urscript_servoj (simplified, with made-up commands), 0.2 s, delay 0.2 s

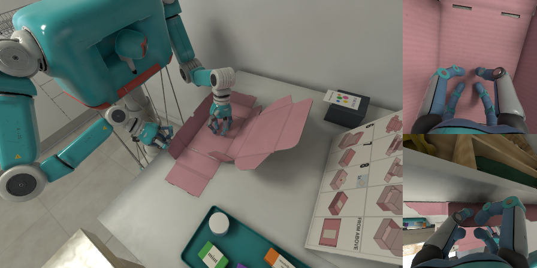R joints 25 44 -71 136 2 -73 21, 317 -104 40, 57 36 -74, 18 82 54, 6, tips 0 0 123, 19 0 91, 0 19 91, -19 0 91. L joints 24 -5 -16 94 15 -106 88, 428 67 20, 7 -25 -97, -52 -83 18, 31, tips 0 21 123, 21 0 123, 0 -22 124, -23 0 123. Torso joints 501. Base. Camera 720 -349 605, -45 47 -76, 80 59 -11
right: servoj([0.4395, 0.7608, -1.2331, 2.3699, 0.0307, -1.2667, 0.3590])
right: rq_move(243)
right: set_thumb([0.000, 0.000, 0.123])
right: set_index([0.019, 0.000, 0.091])
right: set_middle([0.000, 0.019, 0.091])
right: set_ring([-0.019, 0.000, 0.091])
left: servoj([0.4154, -0.0924, -0.2823, 1.6466, 0.2578, -1.8541, 1.5444])
left: rq_move(193)
left: set_thumb([0.000, 0.021, 0.123])
left: set_index([0.021, 0.000, 0.123])
left: set_middle([0.000, -0.022, 0.124])
left: set_ring([-0.023, 0.000, 0.123])
set_torso([0.501])
set_base([0.000, 0.000, 0.0000])

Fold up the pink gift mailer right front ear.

right: servoj([0.3532, 0.8095, -1.1997, 2.3802, -0.0397, -1.2052, 0.4356])
right: set_thumb([0.000, -0.001, 0.124])
right: set_index([0.019, 0.000, 0.092])
right: set_ring([-0.020, 0.000, 0.090])
left: servoj([0.3990, -0.0885, -0.2818, 1.6263, 0.2604, -1.8299, 1.5352])
left: rq_move(162)
left: set_thumb([0.000, 0.022, 0.123])
left: set_middle([0.000, -0.037, 0.128])
left: set_ring([-0.048, 0.000, 0.128])
